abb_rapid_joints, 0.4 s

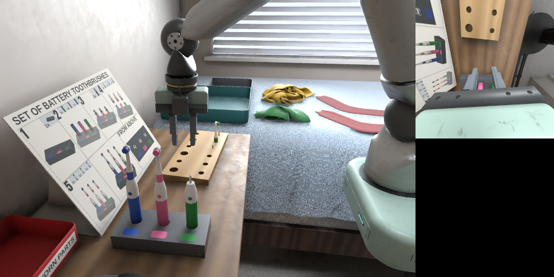R joints -26 25 -22 99 11 57 83, 547 79 163, 1 0 -100, -99 -12 -1, 31. Torso joints 470. Base. Camera 386 698 467, 15 -89 -43, -99 -16 -1
MoveAbsJ [-25.7,25.4,-21.8,99.1,10.9,57.3,83.1], vmax, fine, tool0;
g_MoveTo 30.5;
Set_torso [469.8];
Set_base [0.0,0.0,0.0];

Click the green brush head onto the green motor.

MoveAbsJ [-10.8,23.1,-18.5,103.9,9.0,54.4,46.9], vmax, fine, tool0;
Set_base [0.0,0.2,0.0];
